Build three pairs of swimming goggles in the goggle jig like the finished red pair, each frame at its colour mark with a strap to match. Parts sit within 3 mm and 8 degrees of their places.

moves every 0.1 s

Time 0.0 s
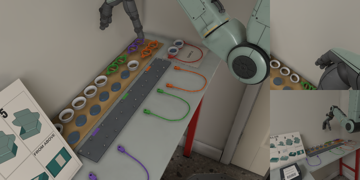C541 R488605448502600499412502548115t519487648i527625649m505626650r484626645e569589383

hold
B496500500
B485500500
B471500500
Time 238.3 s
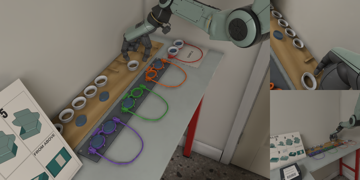C541 R499655479502600500400502510031t520521649i520591650m508553589r487548580e573580409

R493504500500499501500
R497503499
hold
hold
hold
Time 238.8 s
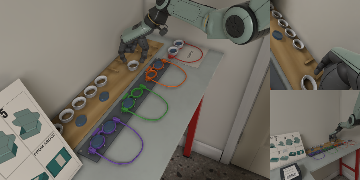C541 R497656479501600500400501509032t520521649i520591650m508553589r487548580e572579410

hold
R500501500
R500502500
R499503501500499500500
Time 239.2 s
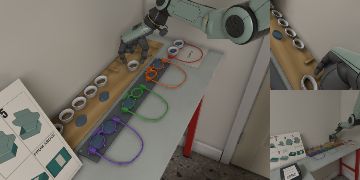C541 R497657479501600500400501509032t520521649i520591650m508553589r487548580e572579410

R499505501
R500505500
R500505500
R500505500
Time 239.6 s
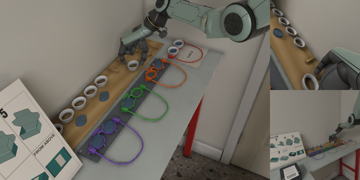C541 R497659480501600500400501508032t520521649i520591650m508553589r487548580e571579411

R500505500
R500505499
R500504499
R500502500
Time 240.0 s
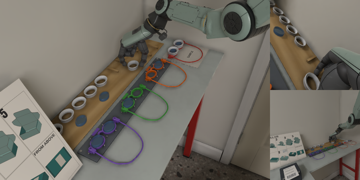C541 R497661479501600500400501508032t520521649i520591650m508553589r487548580e571578412

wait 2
Rt500501500
Rt500505500i500496500
Rt500506500i500495500
Ri500495500
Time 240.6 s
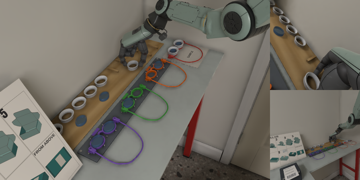C541 R497661480501600500400501508026t520525649i520588650m508553589r487548580e571578412

Rt500504500i500495500
Rt500501500i500498500
Rt500504499i500494499m500499499r500500498
Rt500508498i501491498m500500496r500500496
hold
Rt500510499i501491499m500500496r500500496
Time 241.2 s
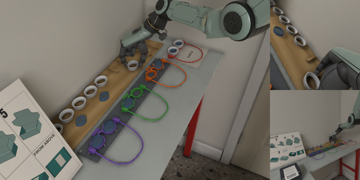C541 R497661480501600500400501508024t519526648i520585650m508553585r487548576e571578412

Rm500500496r500500497
Rt501509499m500500496r500500497
Ri501491498m500500496r500501497
hold
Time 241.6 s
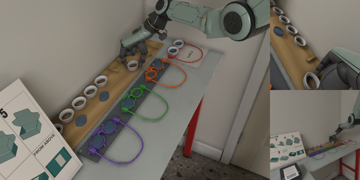C541 R497661480501600500400501508023t519527649i519585650m508553581r487549573e571578412

R500496499m500500496r500501497
R500488498
R500483490m500501497r500501497
R499483479
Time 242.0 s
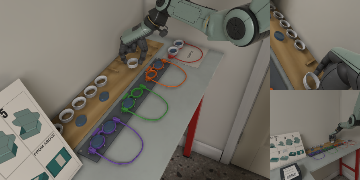C541 R497656476501600500400501508024t519527649i520585650m508553577r486550569e572580409

R497488469
R496494463m500500499r500502499
R496499461500501499500
R497501461
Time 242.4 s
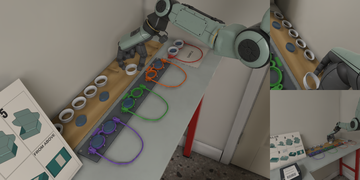C541 R496653460502600501400502509024t519527649i520585650m508554576r486552568e577587395

R498502462
R498501463
R498500463499501501500
R497500462
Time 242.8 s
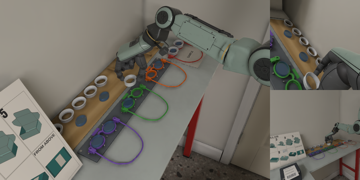C541 R495653444501600501401501510024t519527649i520585650m508554576r486552567e583591383

R497501463
R497500463500500500500
R497501467
R498504472
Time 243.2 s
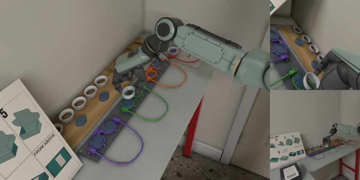C541 R493654430501600501401501510024t519527649i520585650m508554576r486552567e589593374

R499505480499501500500
R500506487
R499504494
R500502498
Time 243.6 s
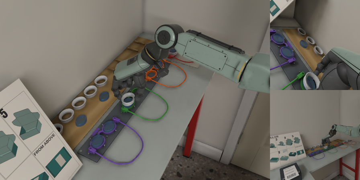C541 R493656423501600500401501511024t519527649i520585650m508554576r486552567e591594371

hold
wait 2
R500501500
R500502500
R500503500
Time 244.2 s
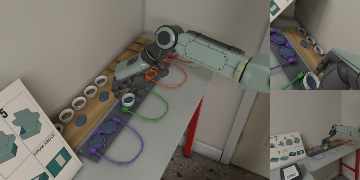C541 R493656423501600500401501511024t519527649i520585650m508554576r486552567e591594371

R499504500501501500500
R499504501
R500504500
R500503500
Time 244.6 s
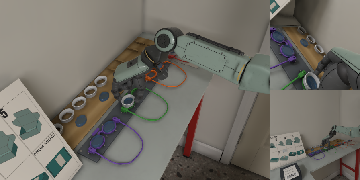C541 R493658423501600501401501512024t519527649i520585650m508554576r486552567e591594371

R501503500
hold
hold
R500500500
hold
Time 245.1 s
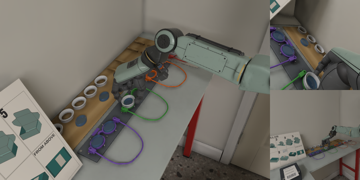C541 R493659423502600501401501512024t520527649i520585650m508554576r486552567e591594371

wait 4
R500499500t501506499i501494499
Rt500504499i500497499m500500502r500499502
R500499499m500500504r500498503
Rm500499504r500498504
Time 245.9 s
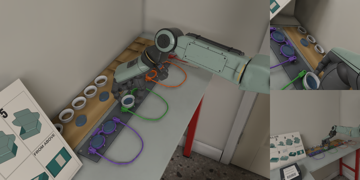C541 R493658423501600501401501512024t520526649i519586650m508553578r487551569e591594371

R501499500i500495499
Rt501506499i501494499r500500501
Ri501493499m500500499r500501499
Rt500508499i501492499m500501498r500501498
Rt500509499i501491499m500501497r500501497
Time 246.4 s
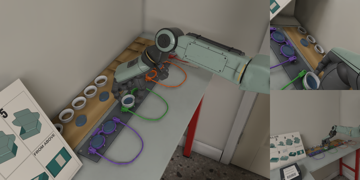C541 R493658423501600501401501512023t520527648i520586650m508553579r486551571e591594370

R500501500
R500502500t501506499i501493499
Rt500502500i500498500m500500501r500500501
Rt500499500i500501500
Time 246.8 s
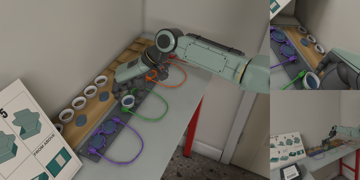C541 R493659423501600501401501512024t519527649i519586650m508554577r486551568e591594371

hold
Rt500499500i500501500
Rt500499500i500501500
Rt500497500i500503500
Rt500496500i500504500
Rt500496500i500503500m500499503r500499503
Rm500499506r500498506
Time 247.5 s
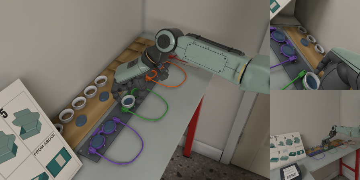C541 R493659423501600501401501512031t519522649i519591650m508553579r486551570e591594371

Rm500499508r500499506
Rm499500507r500499506
Rm499500505r500499504
Rr500499503
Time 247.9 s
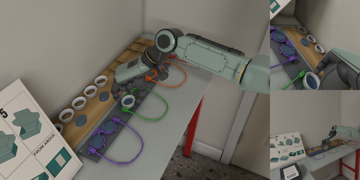C541 R493659423501600501401501512032t519521649i519591650m508552587r487549577e591594371

Rm500500502
hold
Rr500500501
Rt501498500i500501500
R500496500t501497500i500502500
R499492500
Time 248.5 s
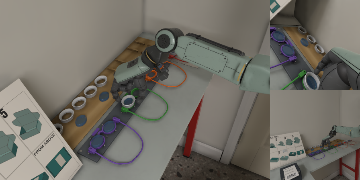C541 R493658423501600501401501512034t519520649i519593650m508552589r487549580e591594371

R497487503499504501500
R495485507497508502500
R493488510497511503500
R491494512497513504500
